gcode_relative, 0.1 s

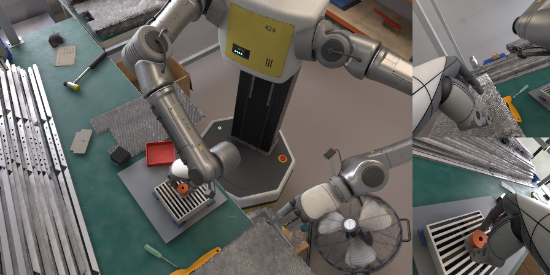R 591 15 76, 0 0 -100, 23 -97 0, 21, tips 14 25 134, 17 75 135, 7 49 67, -11 46 60. L 589 308 218, 33 -41 -85, -82 32 -47, 23, tips 14 -23 134, 16 -78 135, 7 -47 80, -11 -43 72. Base. Camera 977 303 1026, -51 -28 -82, -51 86 2

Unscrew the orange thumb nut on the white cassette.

T1 G91 G1 X-0.4 Y0.0 Z-0.4 A0.0 B0.0 C-11.6 S22.7
T2 G91 G1 X0.0 Y0.0 Z0.0 A0.0 B0.0 C0.0 S23.2
